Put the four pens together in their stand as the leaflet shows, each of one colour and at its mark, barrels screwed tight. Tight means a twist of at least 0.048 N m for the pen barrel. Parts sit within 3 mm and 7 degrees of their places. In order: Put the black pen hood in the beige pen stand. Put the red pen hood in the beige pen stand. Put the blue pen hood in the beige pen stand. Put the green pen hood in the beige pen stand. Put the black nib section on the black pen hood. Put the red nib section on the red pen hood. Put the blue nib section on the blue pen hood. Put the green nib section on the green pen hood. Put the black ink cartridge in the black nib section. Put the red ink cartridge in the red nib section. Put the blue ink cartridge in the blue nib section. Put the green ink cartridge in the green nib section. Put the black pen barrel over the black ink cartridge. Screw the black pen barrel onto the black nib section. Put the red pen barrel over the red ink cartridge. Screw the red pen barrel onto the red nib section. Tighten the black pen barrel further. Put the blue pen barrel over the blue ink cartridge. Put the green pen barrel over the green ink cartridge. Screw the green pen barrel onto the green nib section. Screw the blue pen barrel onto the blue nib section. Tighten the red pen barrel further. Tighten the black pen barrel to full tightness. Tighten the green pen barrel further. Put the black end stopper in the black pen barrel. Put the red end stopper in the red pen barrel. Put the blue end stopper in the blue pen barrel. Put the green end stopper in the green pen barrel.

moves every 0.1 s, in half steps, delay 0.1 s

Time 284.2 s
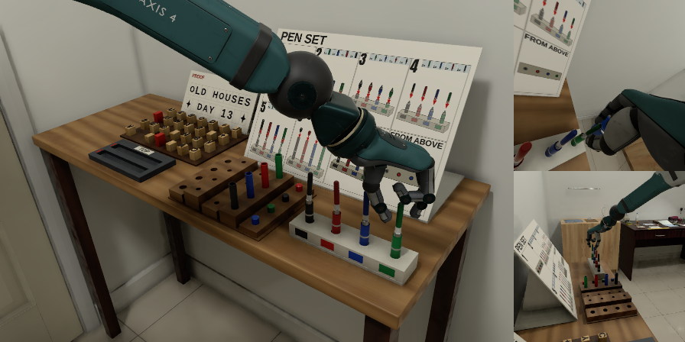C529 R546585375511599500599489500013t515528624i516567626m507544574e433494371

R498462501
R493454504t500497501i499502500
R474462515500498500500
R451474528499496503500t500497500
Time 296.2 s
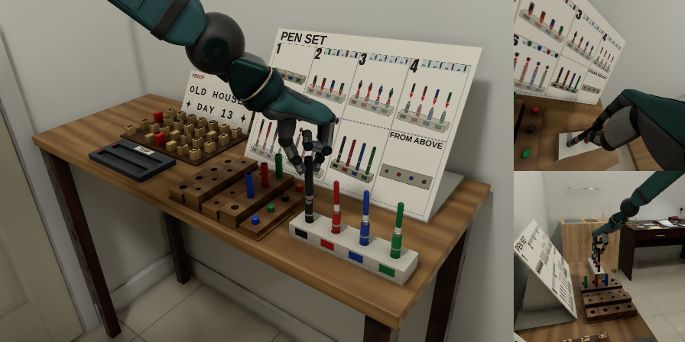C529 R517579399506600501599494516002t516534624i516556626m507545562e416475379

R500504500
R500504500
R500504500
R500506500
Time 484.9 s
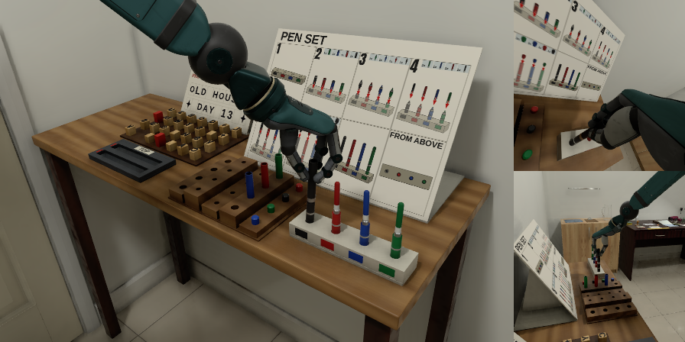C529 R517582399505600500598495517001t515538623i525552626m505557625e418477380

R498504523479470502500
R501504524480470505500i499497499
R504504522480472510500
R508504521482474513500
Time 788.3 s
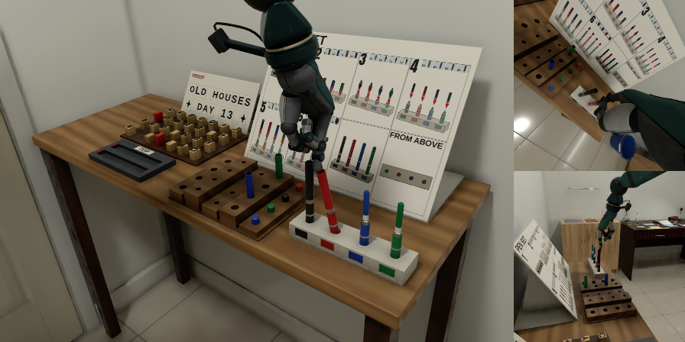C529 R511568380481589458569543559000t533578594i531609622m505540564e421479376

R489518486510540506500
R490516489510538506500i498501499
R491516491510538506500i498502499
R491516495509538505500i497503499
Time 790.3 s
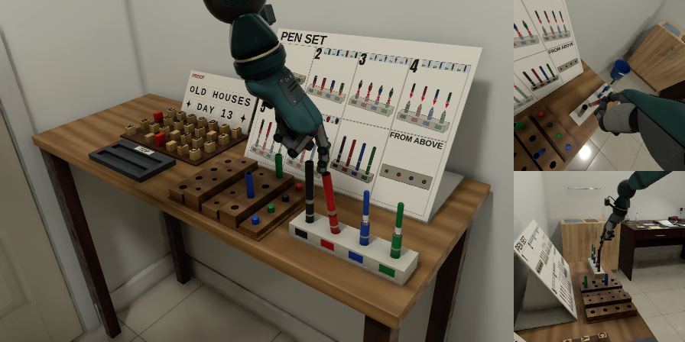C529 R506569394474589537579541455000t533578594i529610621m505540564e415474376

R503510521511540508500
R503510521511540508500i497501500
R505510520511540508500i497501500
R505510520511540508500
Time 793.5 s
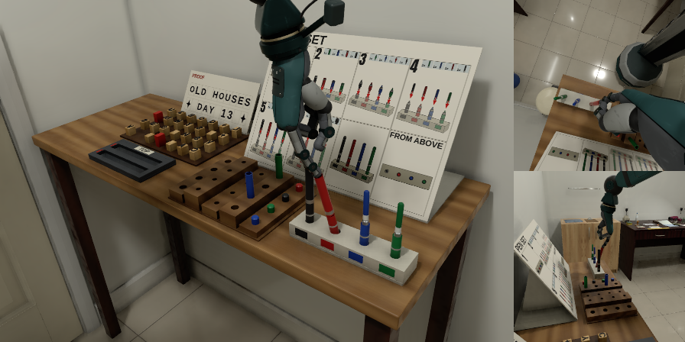C529 R526564397572564527443577470000t533578594i528613620m505540564e421480381

Ri500510495
Ri500509496
R500516509501500497500i500508496
hold
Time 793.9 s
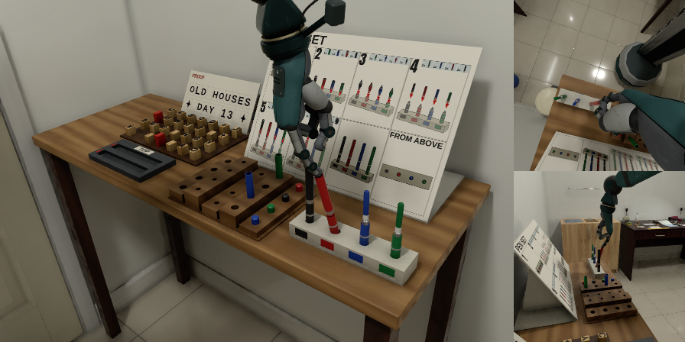C529 R527564397572564527443577470000t533578594i529613620m505540564e421480381

Ri500508496
hold
R507514510
R516510510501500502500
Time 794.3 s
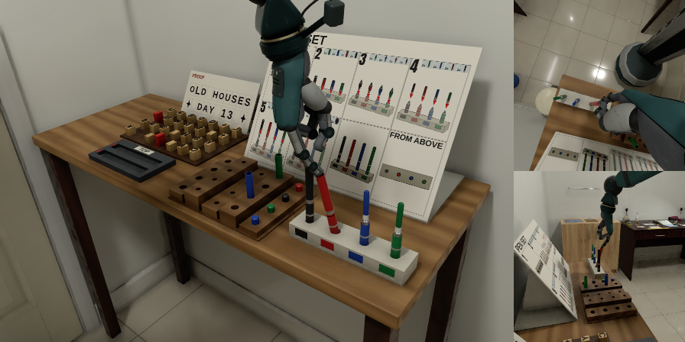C529 R526564397572564527443577470000t533578594i529611621m505540564e421480381

R523508511499496503500i500509496
R527508514499490503500
R517510516494472501500i500506497
R504510522489444496500
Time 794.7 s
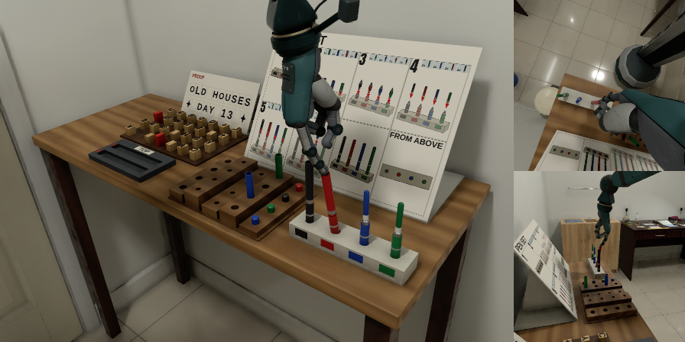C529 R530563398569566528442575468000t533578594i529614620m505540564e425484381

R490512525484420494500
R478514524481408494500i500505498
R470516517479402494500
R465512510479400494500i499502499
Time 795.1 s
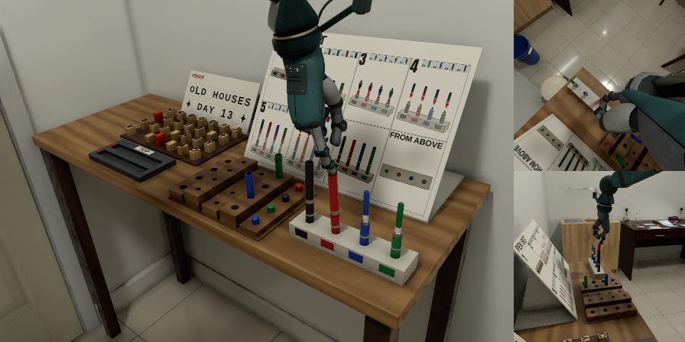C529 R528565402550570552467570437000t533578594i529617618m505540564e424483381

R466512503479400497500i499501500
R467512496479400497500i499499501
R468512489479400497500i500498501
R472512483479398497500i500497502
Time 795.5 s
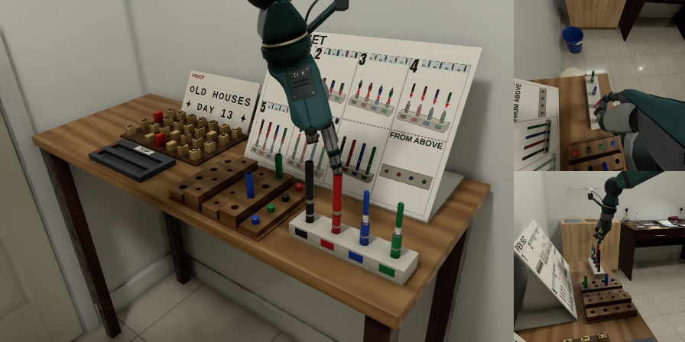C529 R519567402509578562521559422000t533578594i529616619m505540564e422480380

R478510477477398498500i500497501
R482508473477400498500i500497501
R487506469477400498500
R491504464478400500500i500498501
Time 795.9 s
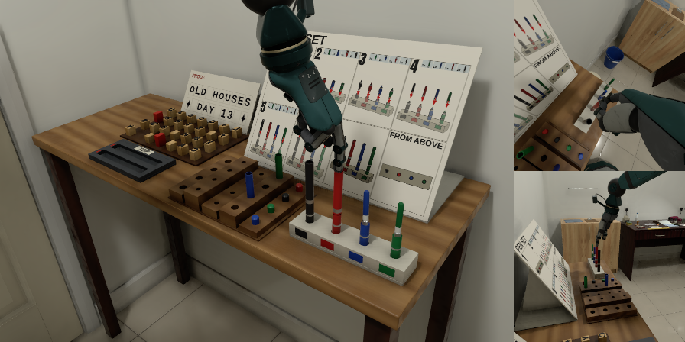C529 R512569395469587537576546454000t533578594i529611621m505540564e422480377

R500502462478400500500i500498501
R508500463478400500500i500498501
R515498466479402499500i500499500
R519498466478402500500
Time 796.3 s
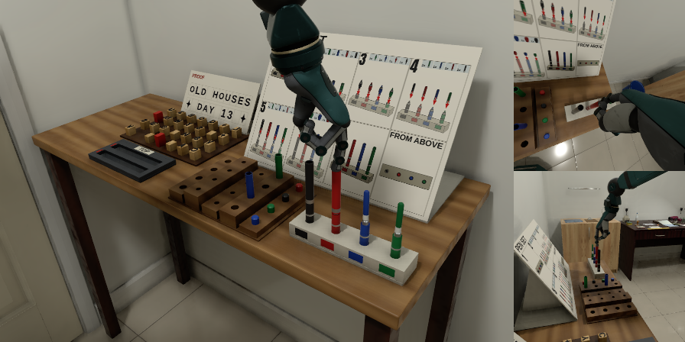C529 R512569387458591501591542502000t533578594i529609622m505540564e424482376

R523498469479400499500
R527498473479400499500i500501499
R531494481479400499500
R531494487479400499500i500502499
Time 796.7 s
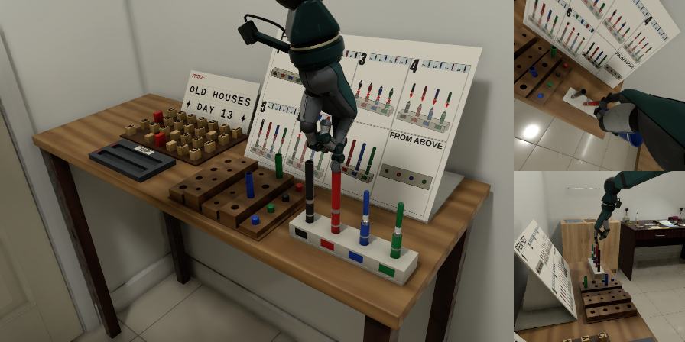C529 R517568379473588461570546555000t533578594i529608622m505540564e428487375

R534494492479400499500i500501500
R533494499479402499500
R533496508479400499500
R531496514479400499500i500501500
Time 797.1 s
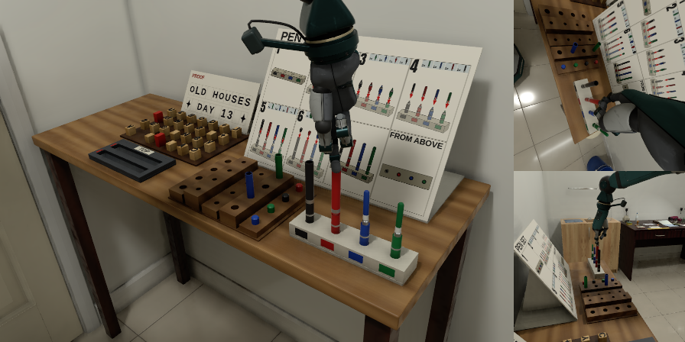C529 R526566377511580442521556580000t533578594i528609621m505540564e431491377

R529496519479400499500
R524498522479400499500
R518500527479400497500i501502499
R511500532480400496500
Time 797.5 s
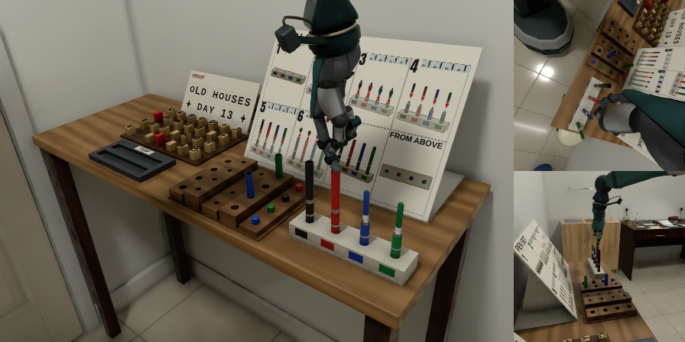C529 R534565383555571457461568562000t533578594i528609622m505540564e432492380

R502502532480406496500
R493506526483418493500i501503499
R484508517488440493500i501504499
R478508509493464495500
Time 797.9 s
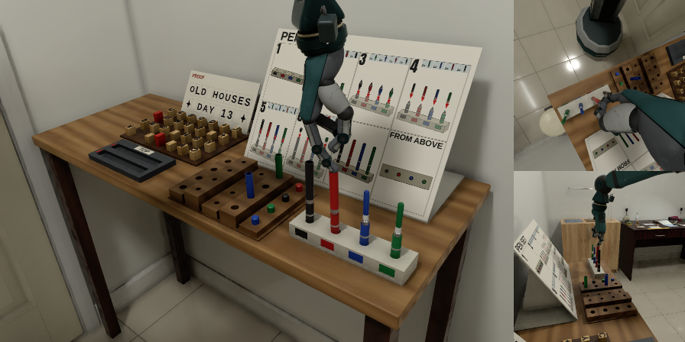C529 R535564390574566486438575523000t533578594i528607622m505540564e429489381

R479510502496484497500i502506498
R478512495499494498500
R482510495i501506497
hold
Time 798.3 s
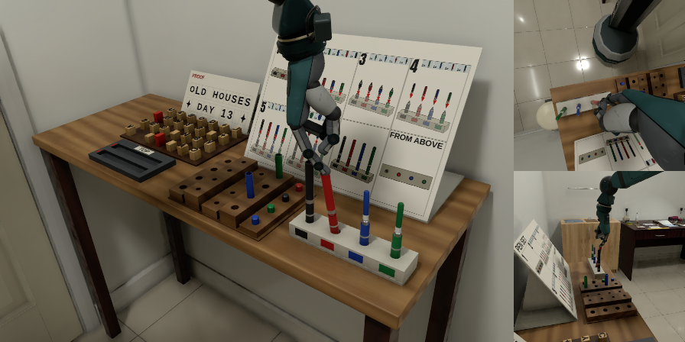C529 R530564391577564497437577509000t533578594i529606623m505540564e425484381

R497508499i501508497
Ri502510496
Ri502510496
Ri502511496
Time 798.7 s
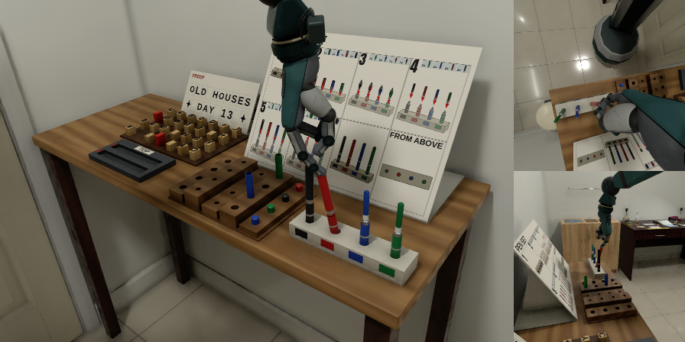C529 R529565391577564497437577509000t533578594i528605623m505540564e424483381

hold
hold
Ri503511496
R501510493504510498500i503512495
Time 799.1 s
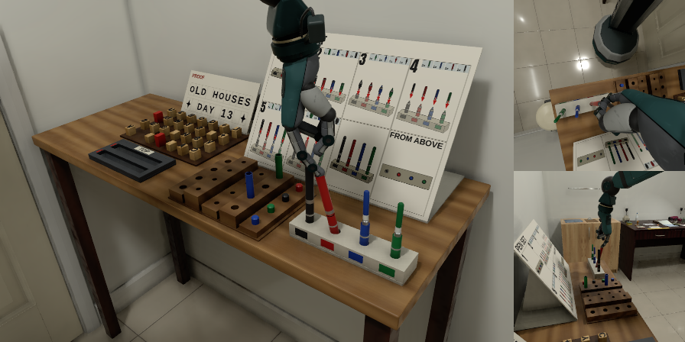C529 R529565391577564497437577509000t533578594i528607622m505540564e424483381

R502512486506530499500i503512495
R502514477512548501500
R502514472513558500500i503512494
R499514470515564499500
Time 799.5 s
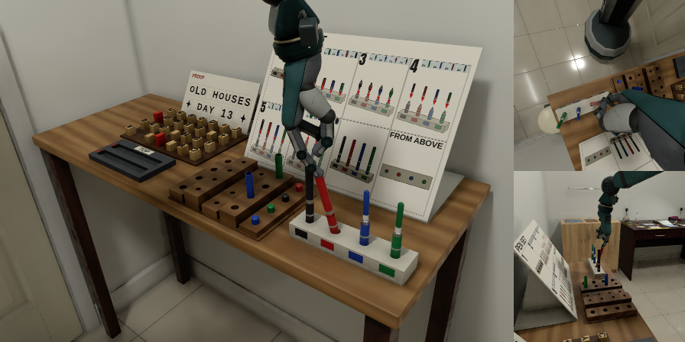C529 R529565389575565486439576524000t533578594i528609622m505540564e424483380

R499514470516566501500i503512494
R496516469514564502500
R493518468514564502500
R489518468515564499500
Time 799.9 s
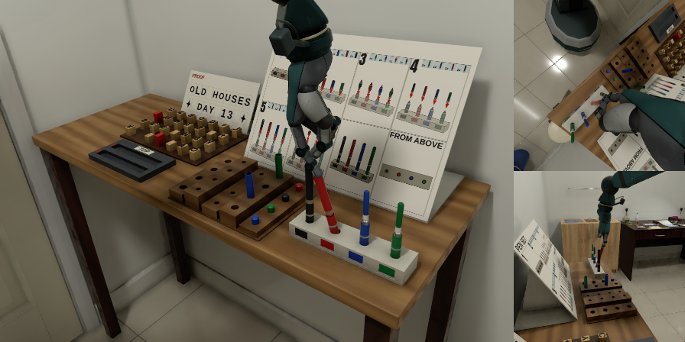C529 R528565383562568462456571555000t533578594i528611620m505540564e426485379

R487518469515564499500i504509496
R487518469515564499500
R485518469515566499500
R483520470515566499500i504507497
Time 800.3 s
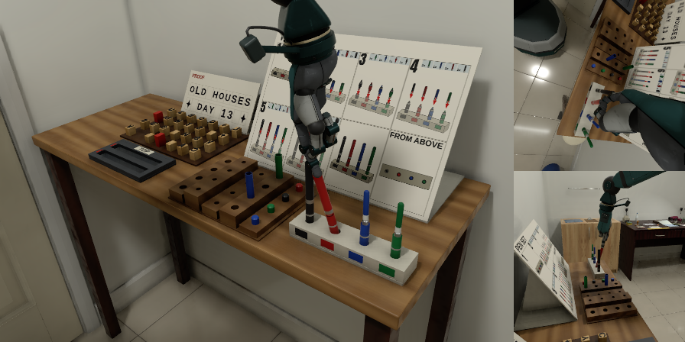C529 R524566378540574446485564576000t533578594i528613620m505540564e426485378

R481522474514564502500
R480522477514564502500i503505498
R479522479514564502500i503504498
R479522479514564502500i503503498
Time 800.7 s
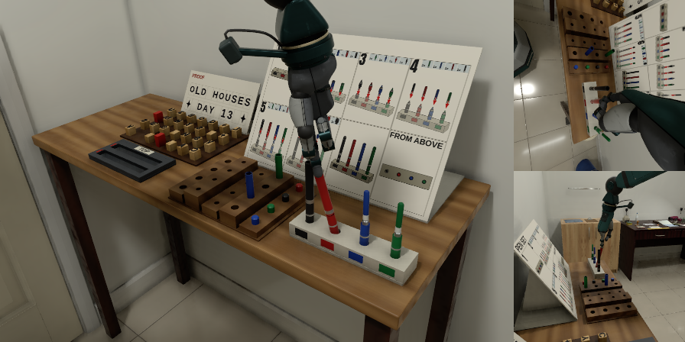C529 R518567376511581442526554580000t533578594i530613620m505540564e424483376

R478522482514564502500
R478522486514564502500i502503499
R477522489514564502500i501503499
R479520493515564504500i500502499
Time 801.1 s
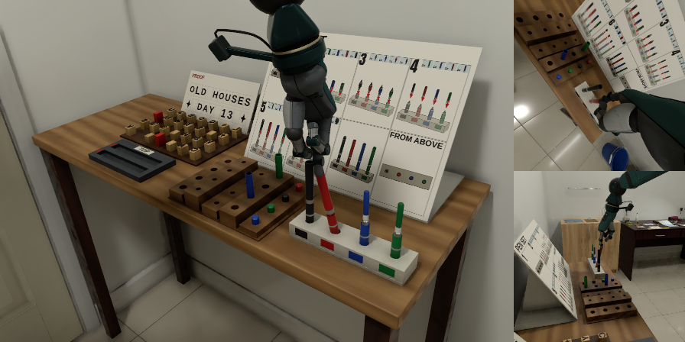C529 R514569377490586450556546569000t533578594i531613620m505540564e423481375

R480520496515564504500i500503499
R479518499516564506500i500502499
R481516502516564506500i499502500
R485516505516566506500
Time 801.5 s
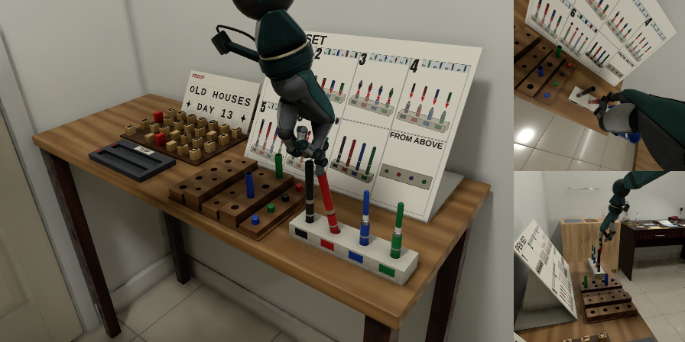C529 R509570380472591470581540543000t533578594i530612621m505540564e420478375

R487516511516566506500i499501500
R491514509514554506500i499503499
R494514501507530505500i499504498
hold
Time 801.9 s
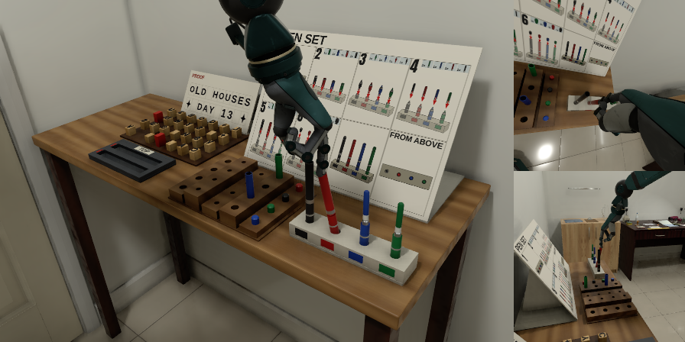C529 R506571385463593497593537508000t533578594i530611621m505540564e418476375

Ri498503498
R499512494i498501499
Ri497500500
hold
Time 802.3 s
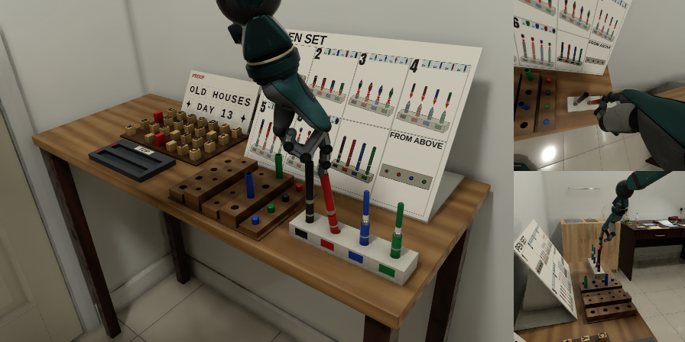C529 R506571385463593497593537507000t533578594i530612620m505540564e418476375

R496512500503512505500
R494512510510536506500i498500501
R492512520515556508500i498499501
R493512523517564507500
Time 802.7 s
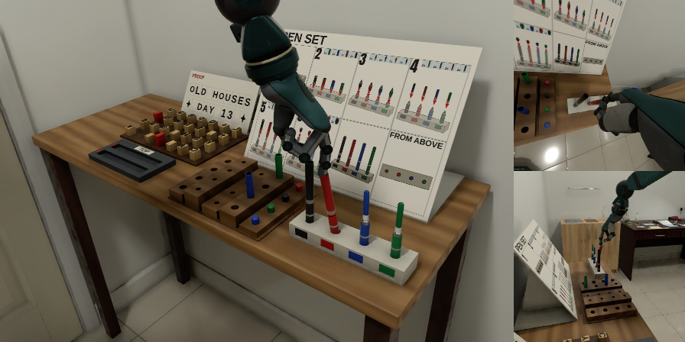C529 R505571387464593507593537494000t533578594i529611621m505540564e417476375

R496512524517566507500
R499512525517566507500i499499500
R500510527517566507500
R502510528517564507500
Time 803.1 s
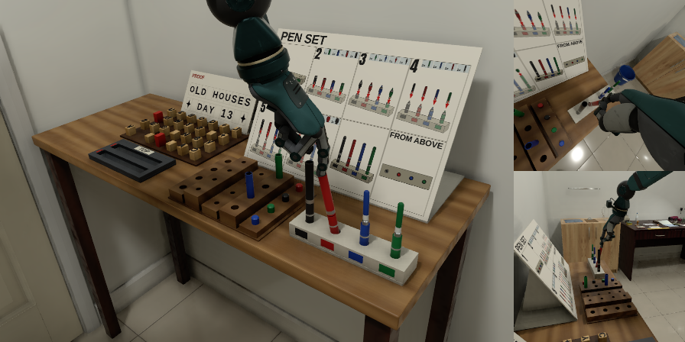C529 R506571393472590534582541459000t533578594i529609621m505540564e415474376

R505508529517564507500
R510508529517566507500
R512508530517566507500
R514508529517566507500
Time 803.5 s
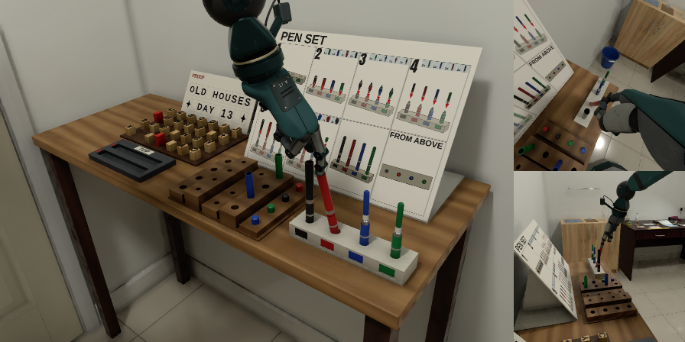C529 R508570398487585552561548437000t533578594i529608622m505540564e415474377

R515508526517566507500
R516508523517566507500i498503500
R517506521517566507500
R519506520517566507500i498506498
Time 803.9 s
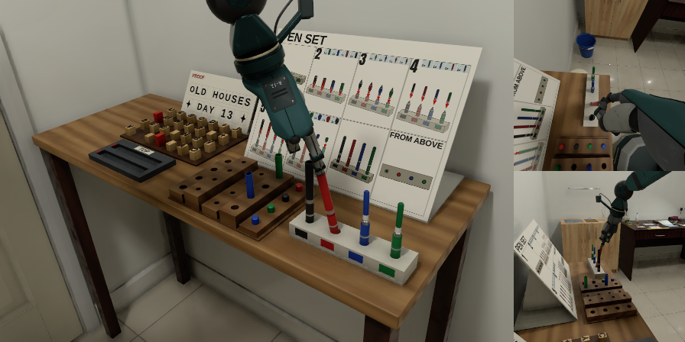C529 R512569401512577562528558423000t533578594i529606623m505540564e416475379

R520506519519566506500
R522506514518566505500i498508497
R523506511518566505500i498507498
R522506509518566505500i498507497
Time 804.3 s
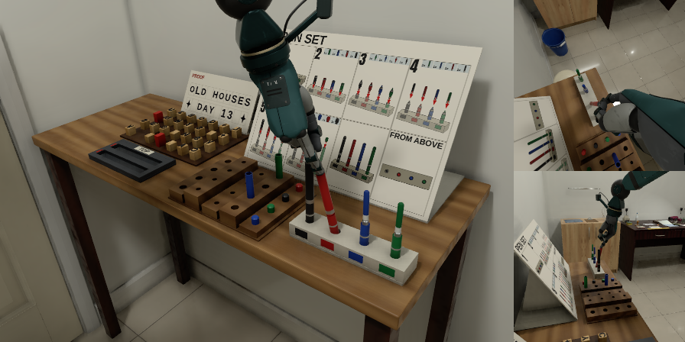C529 R518567402538570560491567427000t533578594i528606623m505540564e417476380

R521506506518566505500i498506498
R518506500518566505500i499507497
R518506496517566503500i499509497
R516508492517566503500
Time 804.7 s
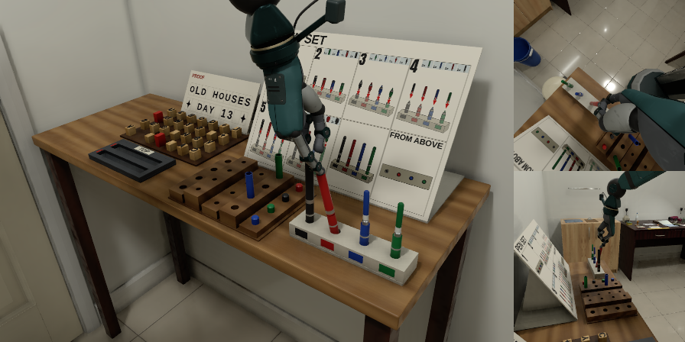C529 R524566400563565543457575450000t533578594i528605623m505540564e420479381

R514508493514554502500i500510496
R508510498507530501500i500512495
hold
Ri501512495
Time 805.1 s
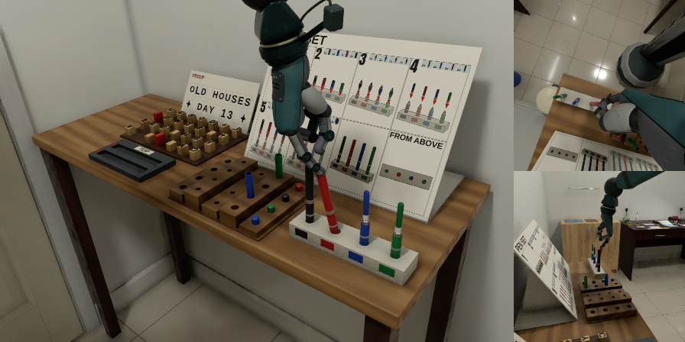C529 R526565397572564528444577470000t533578594i527606623m505540564e421480381

Ri501512495
Ri501513494
Ri501513494
hold
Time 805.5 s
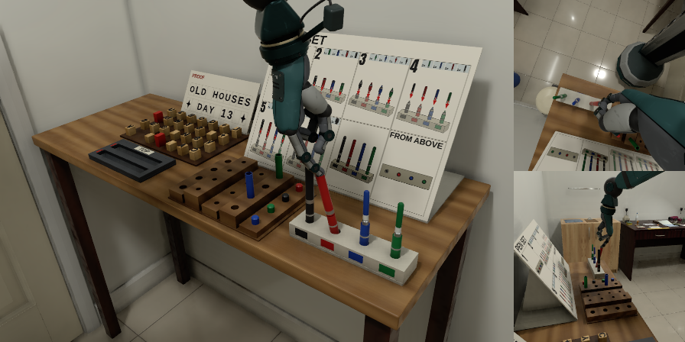C529 R526565397572564528444577470000t533578594i528608622m505540564e421480381

Ri502512494
R504512505i502512494
R514510506501504502500
R522510509500500504500i501512495
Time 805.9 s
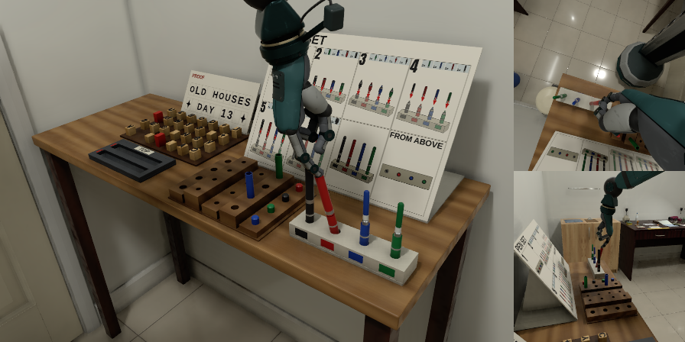C529 R527565397572564528444577470000t533578594i529609621m505540564e422480381

R526510512497490504500i501512495
R519512515494472501500i501509497
R505514520489444496500i502508496
R491516522484420494500i501506497
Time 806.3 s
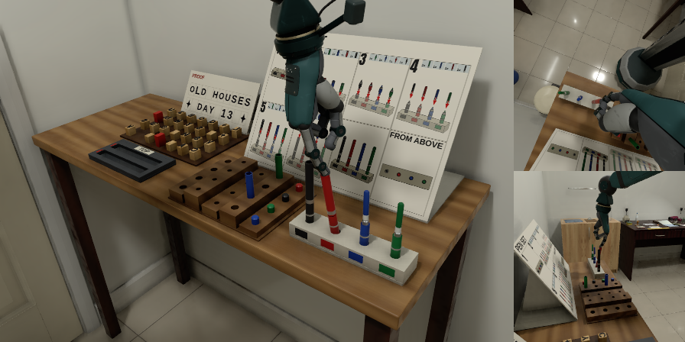C529 R530565399567567532444574463000t533578594i529615619m505540564e426485382

R477518522481406494500i501504498
R469520519479400494500i500504498
R464520513479398494500
R466518508479398494500i499503499
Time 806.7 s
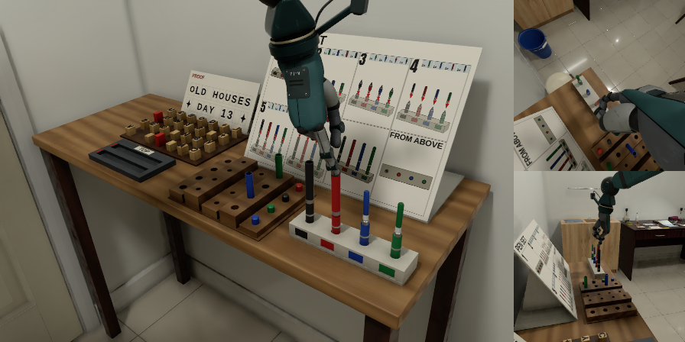C529 R525566402539572558481567429000t533578594i531615619m505540564e424483381

R467518501479398497500i499502499
R468518493479398497500i498502499
R470518484477398498500
R475516476477398498500i498501500
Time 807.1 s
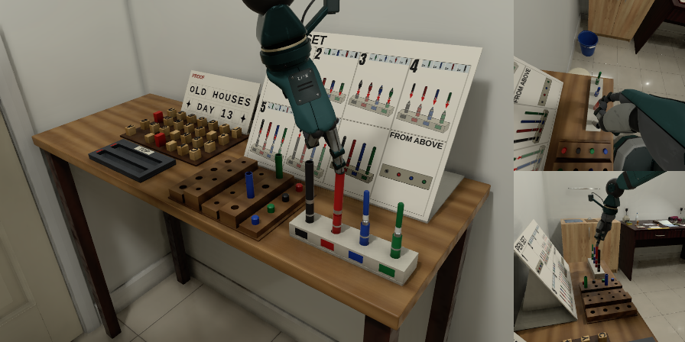C529 R517568401497581559539555426000t533578594i530613620m505540564e421480379

R481514474478398500500
R486512471476400501500i498500500
R493510468477400502500
R499508467477398502500i499500500
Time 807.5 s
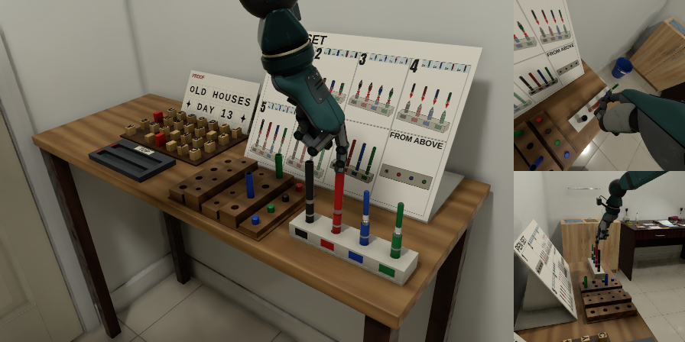C529 R512570393466589529583544465000t533578594i529612621m505540564e422480377

R508506465477398502500
R514504464477398502500
R521504465477400502500
R525502470477398502500
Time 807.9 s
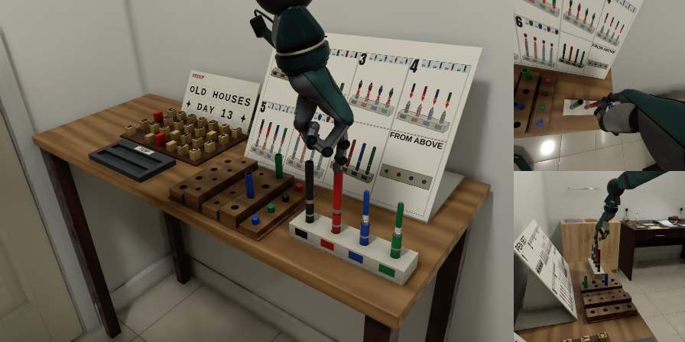C529 R513569384461591485588541522000t533578594i528611621m505540564e425483376

R527502473477398502500i501500500
R530502479479398502500
R533500486479398502500
R534500492479398502500i501500500
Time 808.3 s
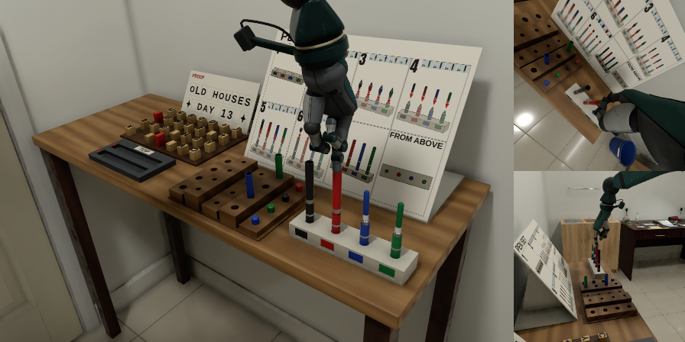C529 R520568378487586450554548569000t533578594i528610621m505540564e429488376

R537502498479398502500
R536502505478396500500
R532504511478396500500
R526504516479396499500i502503499
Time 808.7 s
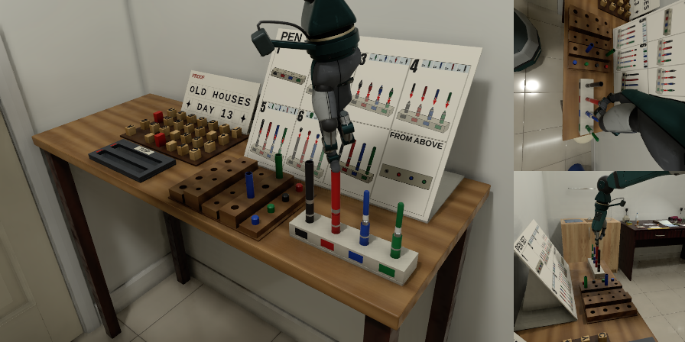C529 R529566380528577443498560580000t533578594i528608622m505540564e432492378

R523506520479398499500
R519506524479398497500i503505498
R510508526479400494500
R498508523482410491500i502507497
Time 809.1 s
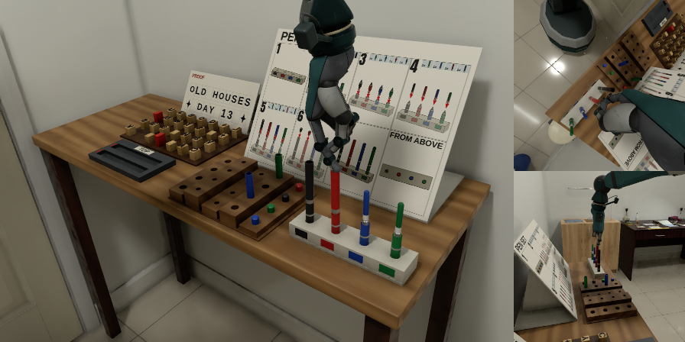C529 R535565386564569467449571549000t533578594i528606623m505540564e432492381

R483510515485432487500i502508497
R474510506491456486500i502509497
R473512500
R478516495i501510496
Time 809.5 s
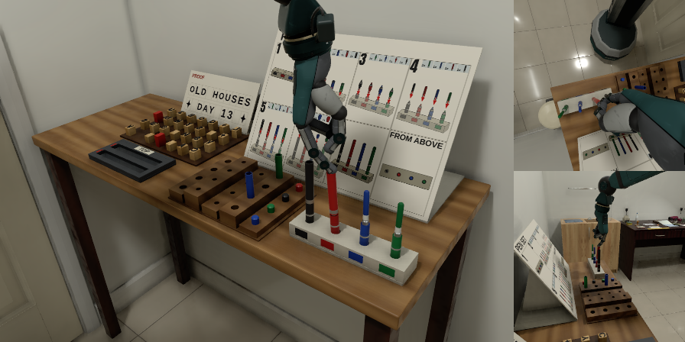C529 R532564392578562496439578512000t533578594i529605623m505540564e426485381

R481518494
R483518493
hold
Ri502515495
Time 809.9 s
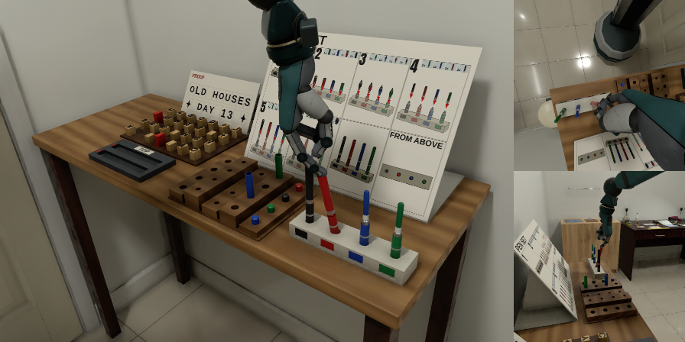C529 R528565391579561497439579510000t533578594i528602624m505540564e422481380

Ri503516494
Ri503517494
hold
Ri503517493
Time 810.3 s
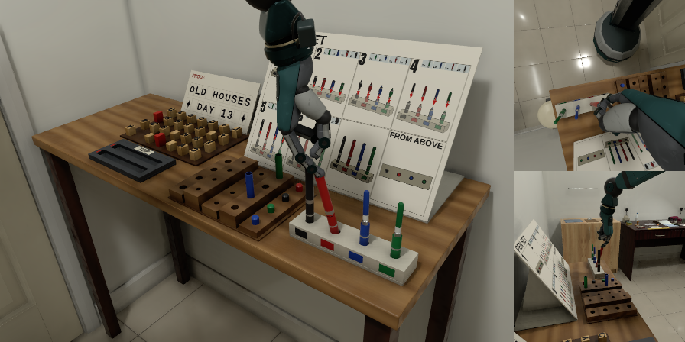C529 R528565391579561497439579510000t533578594i528604624m505540564e422481380

R501514497501500497500
Ri503517492
R501514493504510498500
R500516487508532498500i503517492
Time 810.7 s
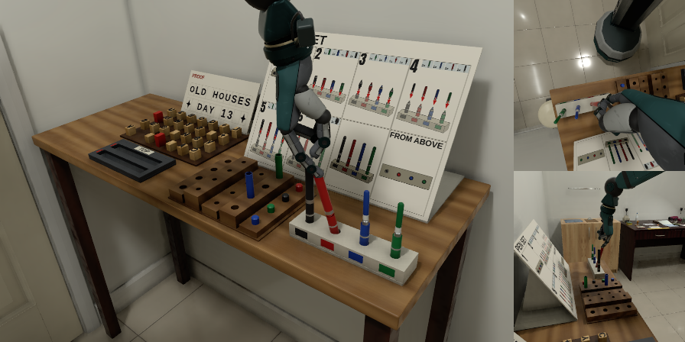C529 R528565391579561498439579510000t533578594i528606623m505540564e422480380

R500516478513548498500i504518491
R498516474515554499500i504519490
R498518472515556499500i504519490
R492518470517556498500
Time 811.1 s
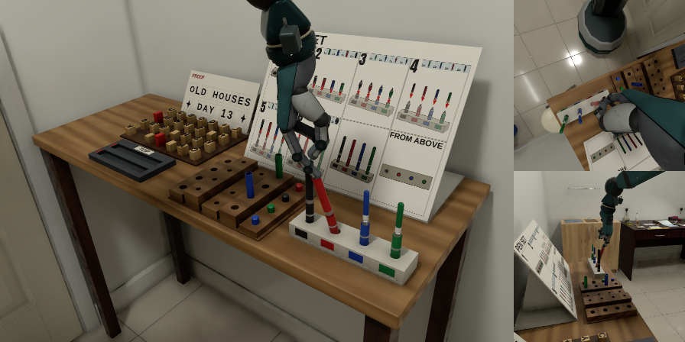C529 R527565387576562481445577532000t533578594i528608622m505540564e422481379

R490518469516554497500i504516492
R489520468516554497500
R489522468515554499500i506515492
R490522469516556501500i506515492
